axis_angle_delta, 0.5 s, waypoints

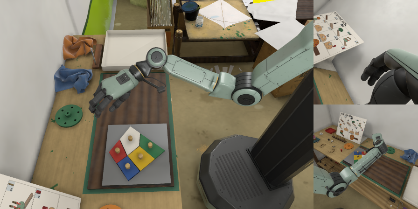R 733 -189 185, 57 5 -82, 74 39 54, 54, tips 19 20 148, 31 92 150, 8 93 150, -13 49 80. Camera 695 332 876, -17 -57 -80, -96 29 0

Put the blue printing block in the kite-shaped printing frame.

position: 0.4 -2.0 0.6; rotation: 0.22 -0.50 -0.84 7.3; gripper: 5.4; thumb: 0.0 0.0 0.0; index: 0.0 0.0 0.0; middle: 0.0 0.0 0.0; ring: 0.0 0.0 -0.1
